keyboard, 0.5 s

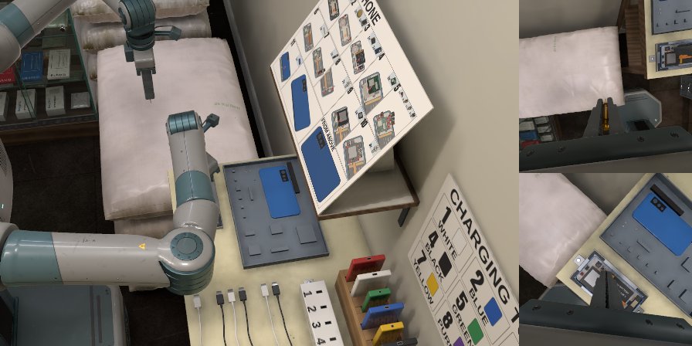R -90 1188 882, 12 99 12, 70 0 -71, 2. L -246 1078 1111, 0 100 0, 22 0 -98, 10. Base. Camera 1219, 4 79 62, 100 -5 0

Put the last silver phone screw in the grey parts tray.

R> a2 w2 q18 z3 L> x10
